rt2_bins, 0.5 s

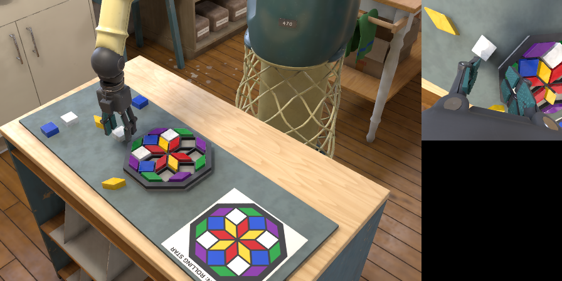R 710 -377 80, 0 1 -100, 6 100 1, 55. Base. Camera 1649 229 987, -71 -25 -66, -32 95 -1

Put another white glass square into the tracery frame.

0 106 36 128 128 127 84 131 128 128 128
